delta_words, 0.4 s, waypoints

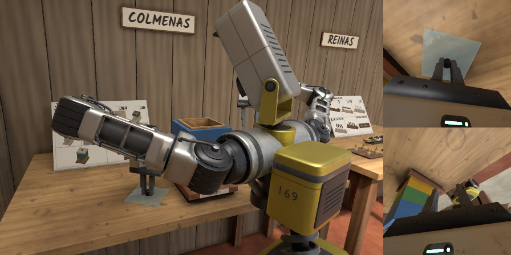R 255 235 995, -4 93 -37, 99 -1 -12, 43. L -135 435 762, 0 100 0, -97 0 23, 17. Base. Camera 1292, 1 25 97, 100 -4 0

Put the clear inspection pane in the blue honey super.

R near 1 ccw 1 L up 36 away 1 close 17 B500500500
